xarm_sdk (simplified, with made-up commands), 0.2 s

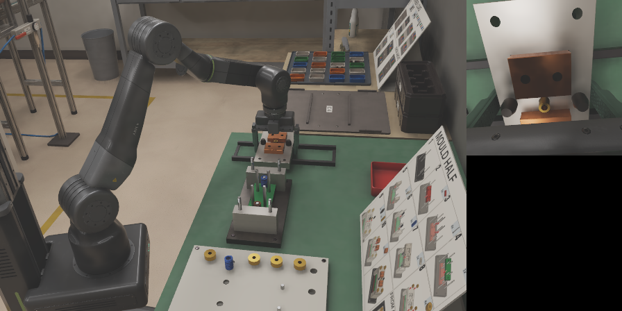R 587 229 5, 0 0 -100, 94 -33 0, 110. Camera 349 -964 742, 7 85 -53, 99 -13 -7
arm.set_servo_cartesian([586.7, 229.2, 5.3, 179.8, -0.3, 70.6])
arm.set_gripper_position(850)

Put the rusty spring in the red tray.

arm.set_servo_cartesian([587.1, 229.4, 19.3, 179.8, -0.3, 70.6])
